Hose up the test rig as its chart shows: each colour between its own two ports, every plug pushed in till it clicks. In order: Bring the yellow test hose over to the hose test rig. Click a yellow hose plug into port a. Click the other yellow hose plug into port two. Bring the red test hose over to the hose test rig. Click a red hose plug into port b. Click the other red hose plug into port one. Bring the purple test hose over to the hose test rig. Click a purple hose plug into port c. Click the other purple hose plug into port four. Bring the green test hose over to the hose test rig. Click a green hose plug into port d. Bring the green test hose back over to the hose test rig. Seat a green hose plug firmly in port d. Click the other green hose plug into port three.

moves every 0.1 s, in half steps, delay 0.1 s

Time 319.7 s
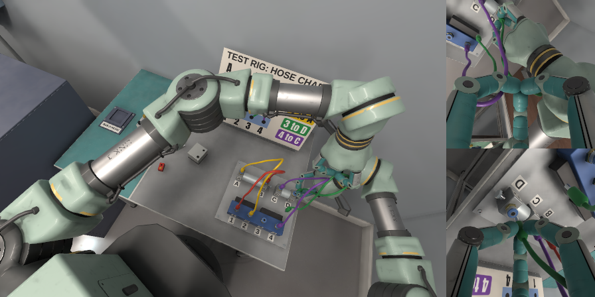C562 R581660298467594506406467509008t500488645i511506646m490506646e588600224 L580609294531594488565488575001t500508634i507496635m492495634e492568310

hold
L497496501
hold
hold
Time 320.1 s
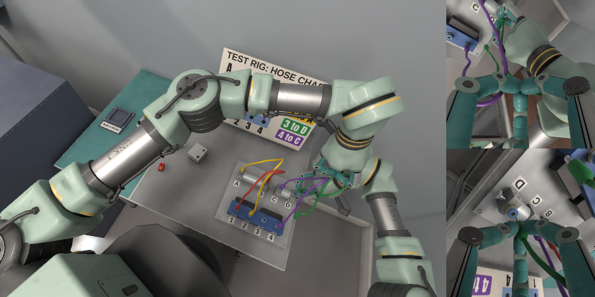C562 R581660298467594506406467509008t500488645i511506646m490506646e588600224 L580609294531594488565488575001t500508634i507496635m492495634e492568310

hold
L494498498
L489498498e501512503
L485498498
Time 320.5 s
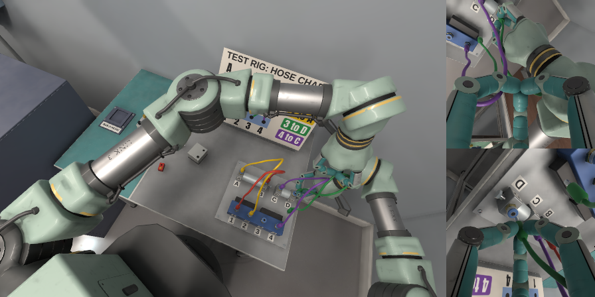C562 R581660298467594506406467509008t500488645i511506646m490506646e588600224 L580609294531594488565488575001t500508634i507496635m492495634e493568310

R496496500498500496500 L481498497
R497496501496500491500 L481498497
R497498501494500487500 L485498498
R497502501495500485500
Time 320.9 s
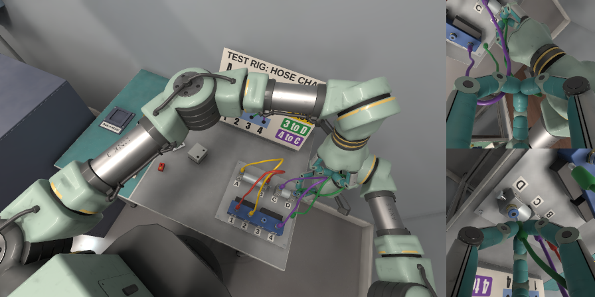C562 R581660298470595505405470509008t500488645i511506646m490506646e588599225 L578609294532594488565488575001t500508634i507496635m492495634e491569312

R496506500496500488500
R497512498
R494514498498500496500
R494516498 L498498496
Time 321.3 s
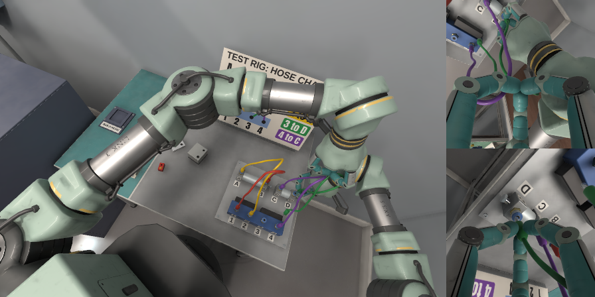C562 R581662298476597503403476510008t500488645i511506646m490506646e588598226 L577609294531594488565488575001t500508634i507496635m492495634e490569312

R496512500
R498510499
hold
hold
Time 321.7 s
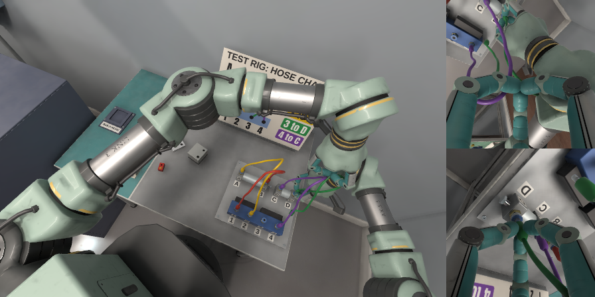C562 R581664299477597503403477510008t500489645i511506646m490506646e587600227 L577609293531594488565488575001t500508634i507496635m492495634e490569312

hold
hold
Ri482490489m518490489
hold
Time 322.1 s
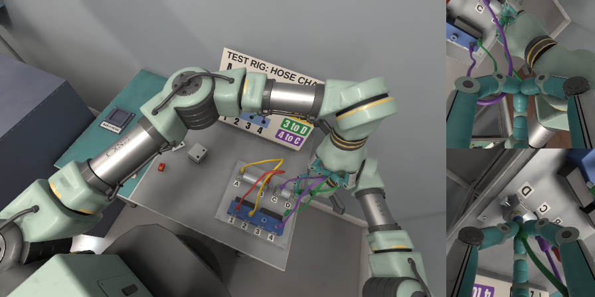C562 R581664299477597502403477510008t500489645i511506646m490506646e587600227 L577609294531594488565488575001t500508634i507496635m492495634e490569312

hold
hold
hold
R499504497
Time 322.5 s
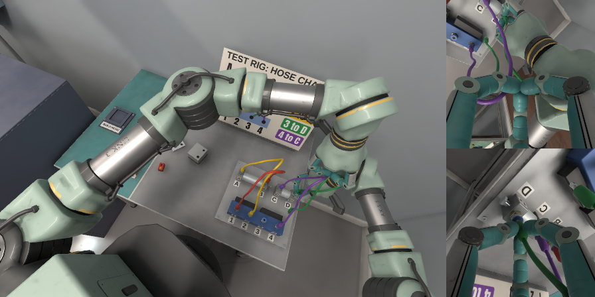C562 R581664299477597502403477510008t500489645i511506646m490506646e587600227 L577609294531594488565488575001t500508634i507496635m492495634e490569312

R499508497
R498514496
R498518496
R498524496
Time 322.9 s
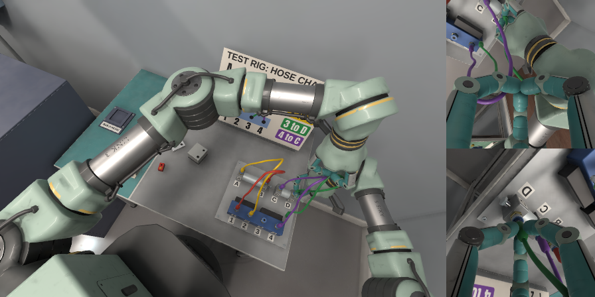C562 R581665299477597503403477510008t500489645i511506646m490506646e587600227 L577609294532594488565488575001t500508634i507496635m492495634e490569312

R499528497
R499530497
R499526497
hold
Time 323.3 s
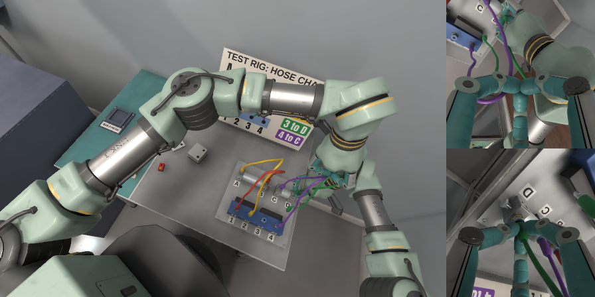C562 R581666299477597503403477510007t500490644i511506646m490506646e587602227 L577609293532594488565488575001t500508634i508497635m492495634e491569312

Ri481489488m518489488
hold
hold
hold
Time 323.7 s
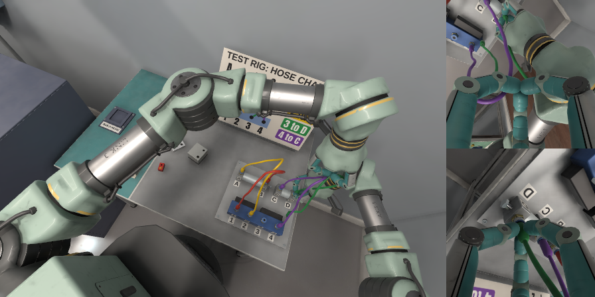C562 R581667299477597503403477510007t500490644i511506645m490506645e586602227 L577609293532594488565488575001t500508634i508496635m492495634e491569312

hold
hold
hold
hold
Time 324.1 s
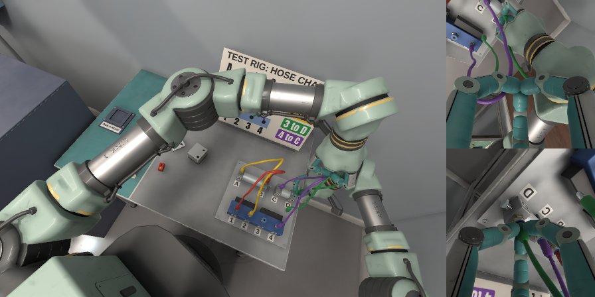C562 R581667299477597503403477510007t500490644i511506645m490506645e586602227 L577609293531594488565488575001t500508634i508497635m492495634e491569312

hold
hold
hold
hold
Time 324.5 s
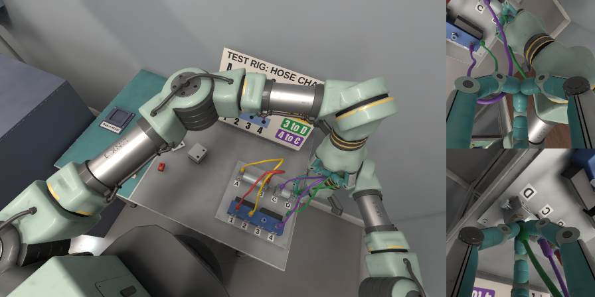C562 R581667299477597503403477510007t500490644i511506645m490506645e586602227 L577609293532594488565488575001t500508634i508496635m492495634e491569312

hold
hold
hold
hold
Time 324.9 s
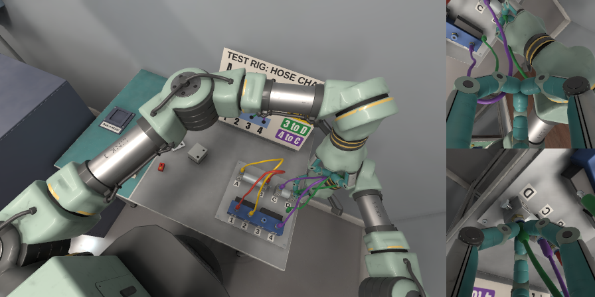C562 R581667299477597503403477510007t500490644i511506645m490506645e586602227 L577609293532594488565488575001t500508634i508497635m492495634e491569312

hold
hold
hold
hold
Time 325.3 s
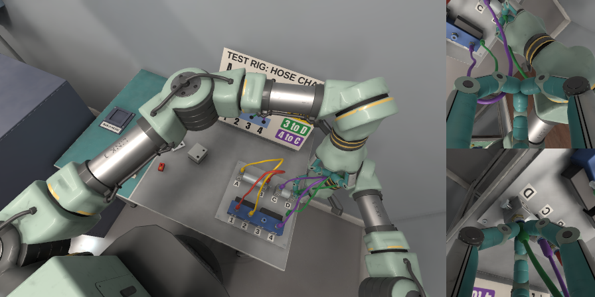C562 R581667299477597503403477510007t500490644i511506645m490506645e586602227 L577609293532594488565488575001t500508634i508496635m492495634e491569312

hold
hold
hold
hold
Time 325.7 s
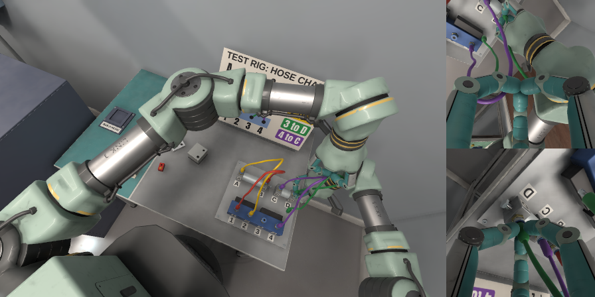C562 R581667299477597503403477510007t500490644i511506645m490506645e586602227 L577609293532594488565488575001t500508634i508497635m492495634e491569312

hold
hold
hold
hold
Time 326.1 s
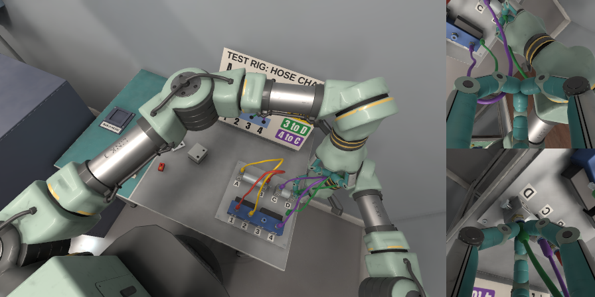C562 R581667299477597503403477510007t500490644i511506645m490506645e586602227 L577609293532594488565488575001t500508634i508496635m492495634e491569312

hold
hold
hold
hold
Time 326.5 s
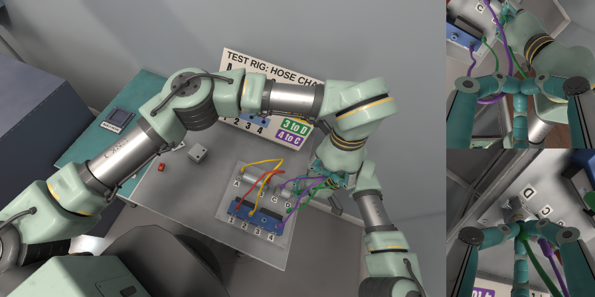C562 R581667299477597503403477510007t500490644i511506645m490506645e586602227 L577609293532594488565488575001t500508634i508497635m492495634e491569312

hold
hold
hold
hold
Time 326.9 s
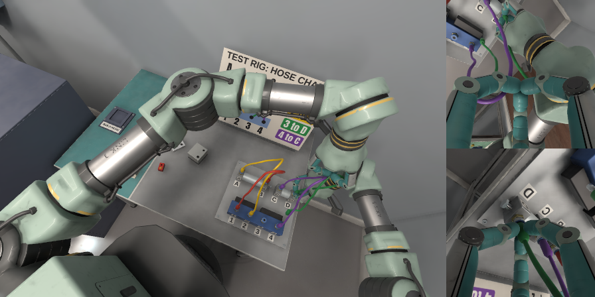C562 R581667299477597503403477510007t500490644i511506645m490506645e586602227 L577609293532594488565488575001t500508634i508496635m492495634e491569312

hold
hold
R497514498
R497506498
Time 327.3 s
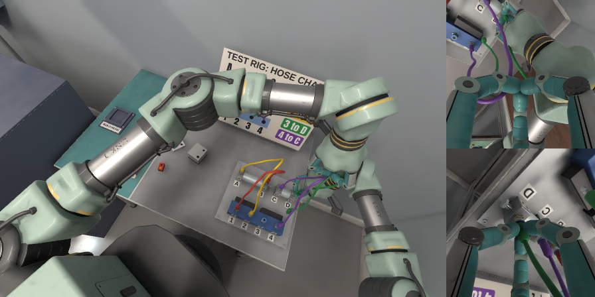C562 R581667299477597503403477510007t500490644i511506645m490506645e586602227 L577609293532594488565488575001t500508634i508497635m492495634e491569312

R497498498
R497492498t500509496i485492492m514491492
Rt500503499i494497498m505497498
Rt500500499i500501500m500501500
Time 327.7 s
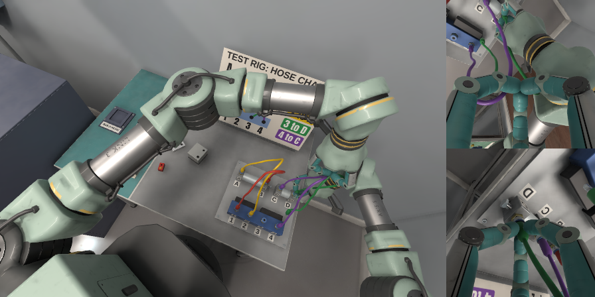C562 R581666299477597502403477510008t500489645i512506646m490506646e587601227 L577609294531594488565488575001t500508634i508496635m492495634e491569312

Rt500498499i501501499m499501499
Rt500497499i502502499m498502499
R497496498t500496499i503502499m497502499
Rt500489501i510506500m489506500
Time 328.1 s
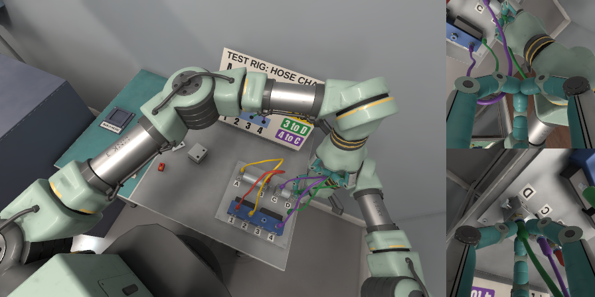C562 R581666299477597502403477510014t500486644i514508646m488508645e587601227 L577609294531594488565488575001t500508634i508497635m492495634e490569312

Rt500489502i509505501m490505501
Rt500491502
hold
R498496499t500498501
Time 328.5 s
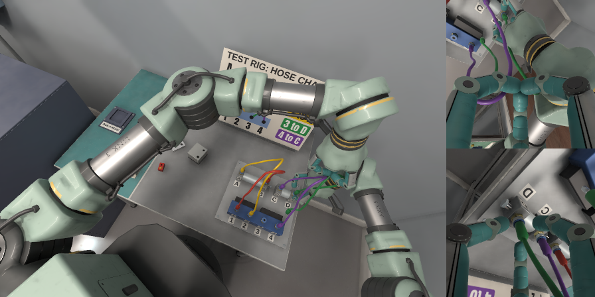C562 R582666298477597502403477510035t500475646i522513646m478513646e587601227 L577609294531594488565488575001t500508634i508497635m492495634e490569312

R504492498501500503500
R515484495501500506500
R535474494503500511500
R550464491504500517500
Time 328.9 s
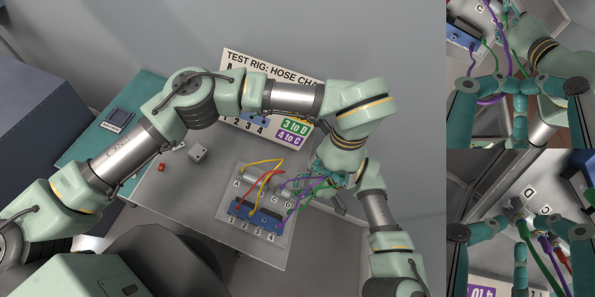C562 R583665298475597503404475510036t500474647i523513646m478513646e587600227 L577609294531594488565488575001t500508634i507496635m492495634e490569312

R561456489504502519500
R562452484504504519500t500496500i504502500m496502500 L498500499
R549454467507514516500t500487500i511507500m489506500 L502500497
R531460446506524513500t500486500i512507500m488507500 L503498495
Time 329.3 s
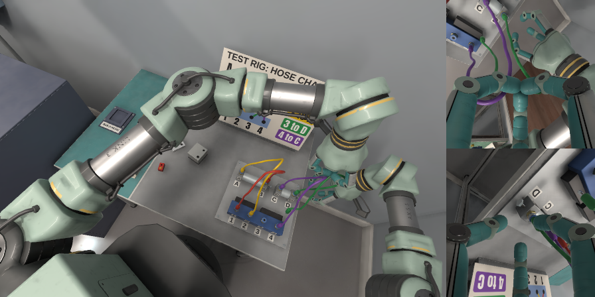C562 R594657296463593506408463511040t500472647i524514646m476514646e586597228 L577609294531594488565488575001t500508634i508496635m492495634e490569312

R510468424505536510500 L507498493
R494474411504544509500 L509498489
R478476411504546509500 L514500490
R468480419503546511500e528536373 L515500488
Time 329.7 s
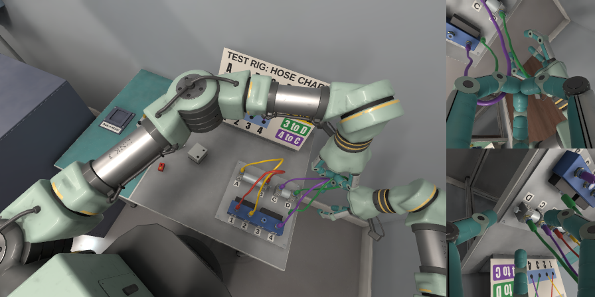C562 R597652284460590517415457530065t500459647i535520647m465520646e595597210 L580609292531594488565488575001t500508634i508497635m492495634e492569310

R459484430501542513500e515534389 L515500491
R458488438501538513500 L517500492
R466492453501528510500 L514500492
R477494469502518508500 L513498491
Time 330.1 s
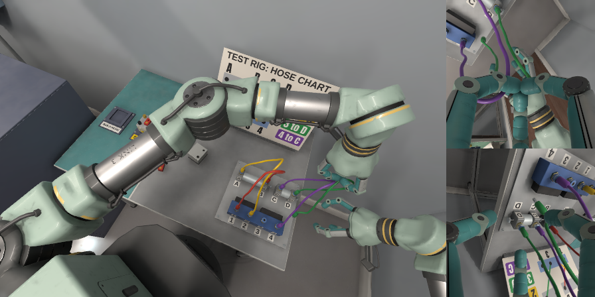C562 R591649271460587529428451550065t500459647i535520647m465520646e600603187 L583610291531594487565488575001t500508634i508497635m492495634e495569307

R486496484501510506500 L510498492
L509498496
L505498496
hold
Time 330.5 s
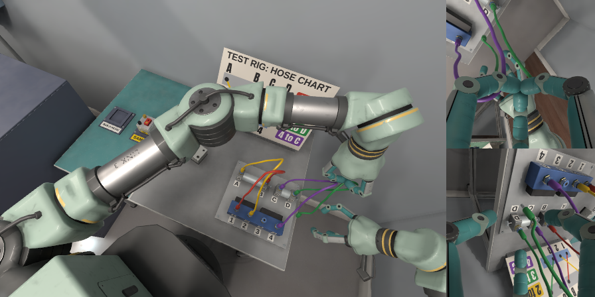C562 R589649268460586532433448554065t500459647i535520647m465520646e600604180 L586610290531594487565488575001t500508634i508497635m492495634e498569304

hold
hold
hold
L496498500
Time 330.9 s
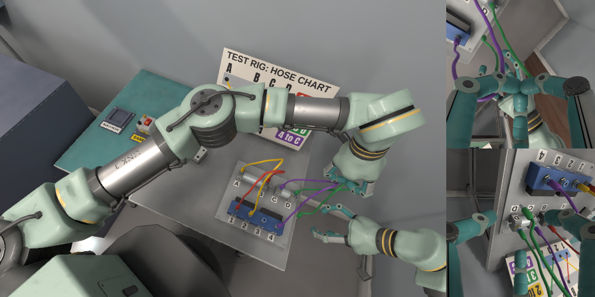C562 R589649268460586532433448554065t500459647i535520647m465520646e600604180 L586610289531594488565488575001t500508634i508497635m492495634e498569303

hold
hold
hold
hold
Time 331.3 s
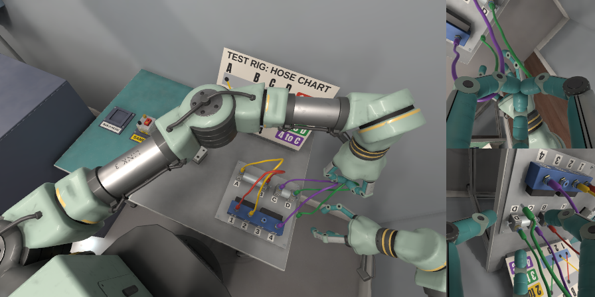C562 R589649268460586532433448554065t500459647i535520647m465520646e600604180 L587610289531594488565488575001t500508634i508497635m492495634e499569303

hold
hold
hold
hold
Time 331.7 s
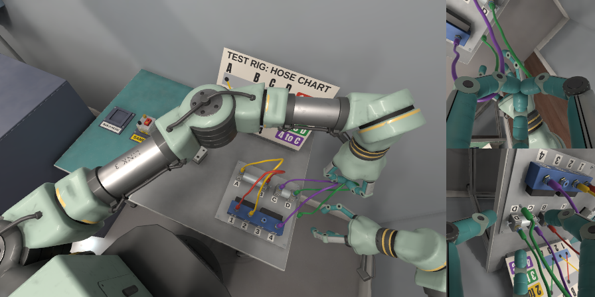C562 R589649268460586532433448554065t500459647i535520647m465520646e600604180 L586610289531594488565488575001t500508634i508497635m492495634e499569303

hold
hold
hold
hold
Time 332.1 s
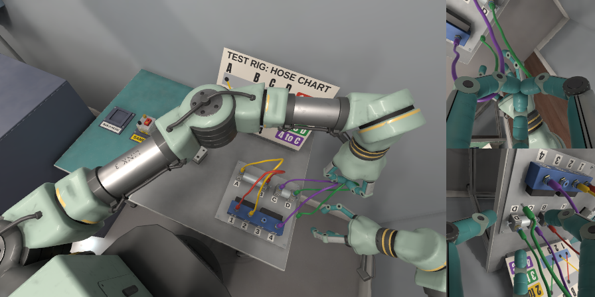C562 R589649269460586532433448554065t500459647i535520647m465520646e600604180 L586610289531594488565488575001t500508634i508497635m492495634e499569303

hold
hold
hold
hold
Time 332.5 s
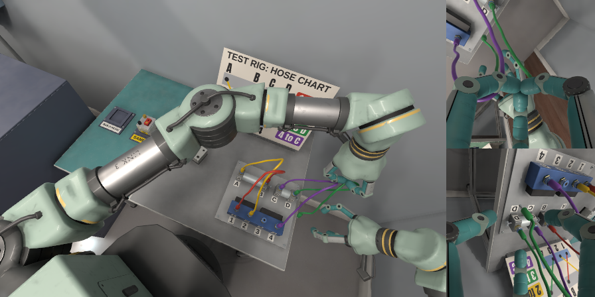C562 R589649268460586532433448554065t500459647i535520647m465520646e600604180 L586610289531594488565488575001t500508634i508497635m492495634e499569303

hold
hold
hold
R492502505499494497500t500504500i496498500m503498500
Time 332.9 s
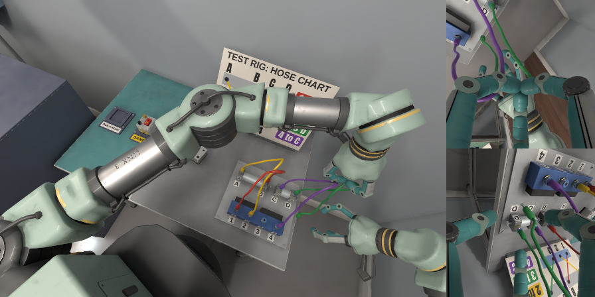C562 R589649268460586532433448554065t500459647i535520647m465520646e600604180 L586610289531594488565488575001t500508634i508497635m492495634e499569303

R487508513499488497500t500512500i490494500m510494500
R477516526500478500500t500504499i495497499m505497499
R468524536500472500500t500502500i498499500m501499500
R465532537500472500500t500504500i496498500m504498500
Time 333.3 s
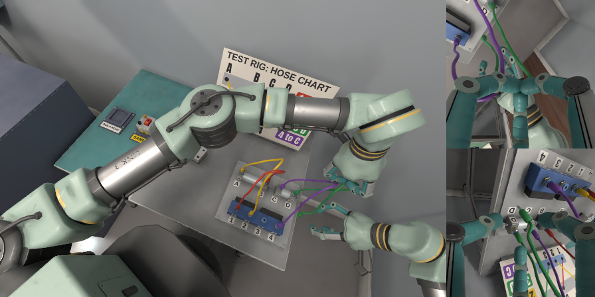C562 R587652271457586528429449548051t500466646i529516646m471516646e599605184 L586610289531594488565488575001t500508634i508497635m492495634e499569303

R466536531501478498500t500504501i497498501m503498501
R473538521t500505500i496498500
R474534515t500504499i496498499m504498499
R480526509t500510497i488493496m511494496
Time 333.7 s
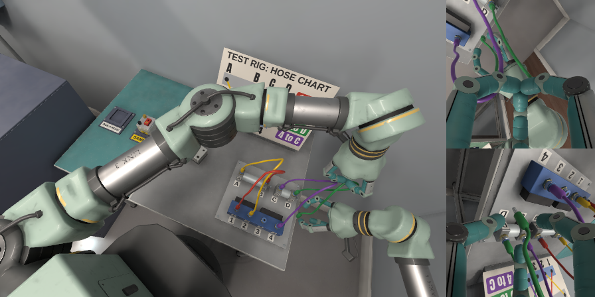C562 R581659277454586523423449538044t500470647i526515647m474515647e598608192 L586610290531594488565488575001t500508634i508497635m492495634e499569303

R483518504500500500500t500501500i499500500m501500500
Rt500498501i502501501
R493502500
Rm498501501
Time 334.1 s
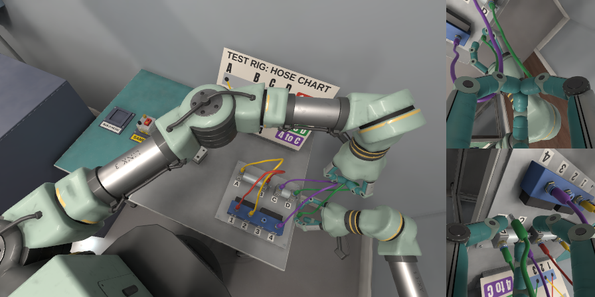C562 R579662277454586523423449538038t500473646i523513646m476514646e597610194 L587610289531594488565488575001t500508634i508497635m492495634e499569303

Rt500501500i501500500
Rt500505498i495497498m505497498
Rt500502500i498499500m502498500
Rt500504499i495497498m505497498
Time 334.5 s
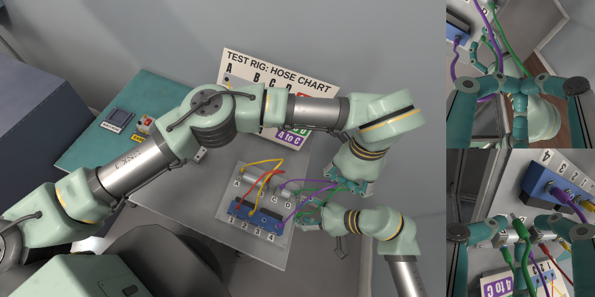C562 R579662278454586523423449538036t500475646i522513646m477513646e597610194 L586610289531594488565488575001t500508634i508497635m492495634e499569303

Rt500501501i499500501m501500501
Rt500509501i492496501m508496501
Rt500510500i492496501m508495501
Rt500511500i490494500m510494500
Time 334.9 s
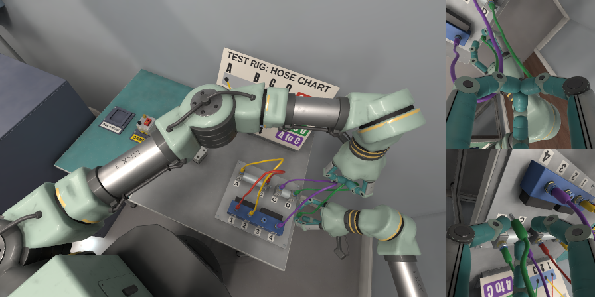C562 R579662278454586523423449538026t500480647i518511647m482511647e597610194 L586610289531594488565488575001t500508634i508497635m492495634e499569303

Rt500505498i494496497m507496497
Rt500502500i498498500m503498500
Rt500504498i494497497m506496497
Rt500510495i487493493m513493493
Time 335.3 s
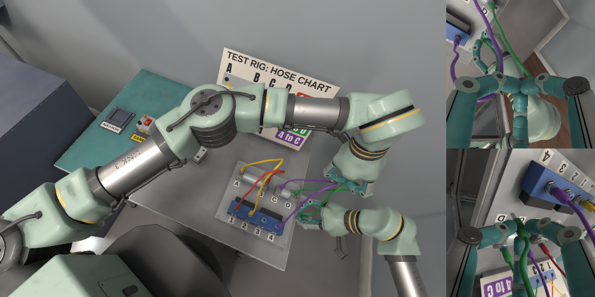C562 R579662278454586523423449538013t500486646i513507646m487507647e597610194 L586610289531594488565488575001t500508634i508497635m492495634e499569303

Rt500516492i479489487m520489487
Rt500514493i480490488
Rt500513493
Ri481490488
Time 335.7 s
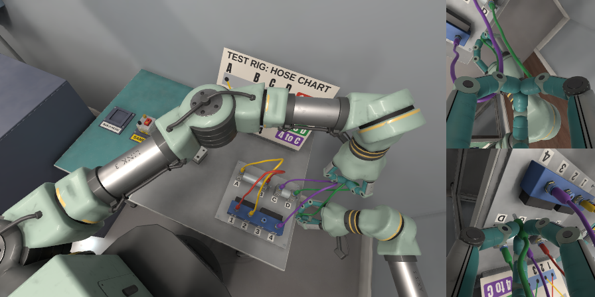C562 R579662278454586523423449538009t500489645i512506646m489506646e597610194 L586610289531594488565488575001t500508634i508497635m492495634e499569303

Rt500512493m519491488
Rt500511494
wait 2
R499492494 L494498498
R500486488501502498500 L492498497
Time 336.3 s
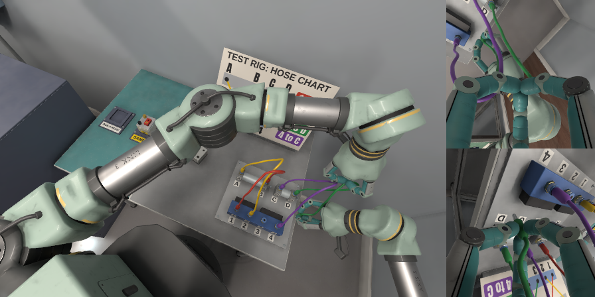C562 R579662278454586523423449538009t500489645i512506646m489506646e597610194 L586610289531594488565488575001t500508634i508497635m492495634e499569303

R504478472499506497500 L488502497497500501500
R503476457499510494500i481491489m518492489 L483504494
R498478442497514493500 L478510491496500502500
R490484437497516493500 L474512488495502504500
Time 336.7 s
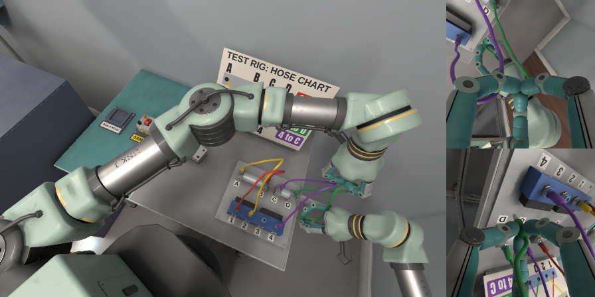C562 R580659273456587524424450541009t500489645i512506646m489506646e598609189 L585611289531594487565489575001t500508634i508497635m492495634e498570304

R478492434497518493500 L472512487495502504500
R469496433497518493500 L471512489493502503500
R459496441499518494500 L472512487493502503500
R449496449498518496500 L473514490492500505500
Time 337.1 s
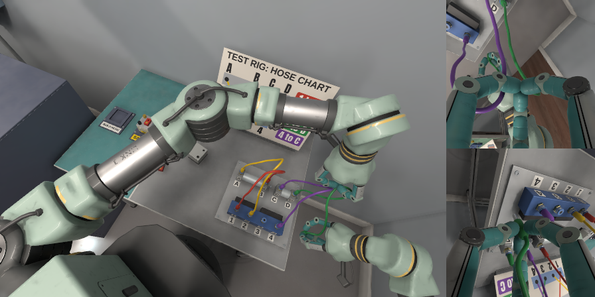C562 R578658262463589527426454550009t500489645i512506646m489506646e599608175 L581613287529594484566492575001t500508634i507496635m492495634e495571308

R438496463496518495500t500512494i482490489m518490489 L474512488494502506500
R432496474496518495500 L474512488495502504500
R428496483496516495500 L474512488495502504500
R426494489498516496500 L473514490493500503500
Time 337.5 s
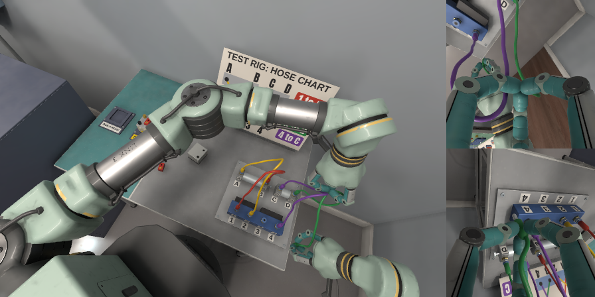C562 R568658254469591530431458559008t500489645i512506646m489506646e598608168 L577616285526594480567497574001t500508634i507496635m492495634e493574311

R425494500498518499500 L471514489493500503500
R427494511498518499500m517491490 L473514490495500504500
R431498523500518500500t500511494i483491490 L476512490495502504500
R440500531500514500500 L480510490
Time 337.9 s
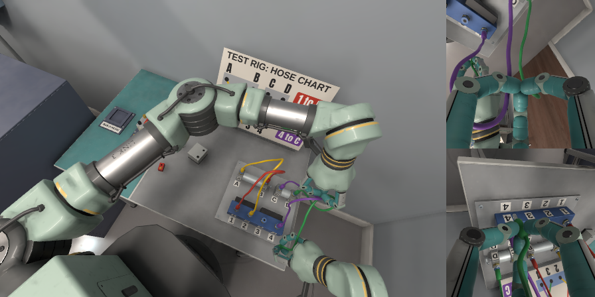C562 R556657254474591532437459567008t500489645i512506646m489505646e598610171 L573619283525594477567501574001t500508634i507496635m492495634e491576314

R459500543500512500500m516492490 L485506493
R480498554 L490502496499500502500
R501496562 L494500498
R511498566 L494500498
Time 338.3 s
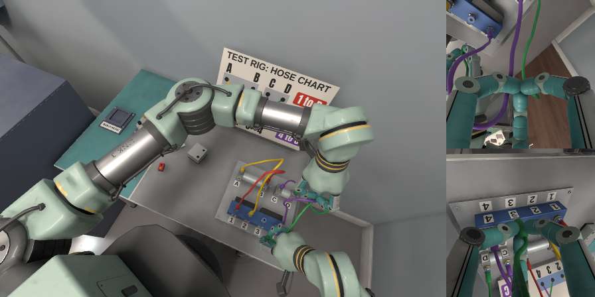C562 R548658261477591533443460571008t500489645i512506646m489505646e598614182 L571620282523594475567503574001t500508634i507496635m492495634e490578315

R513502558
R510504549
R504506531e498498525
R501504517
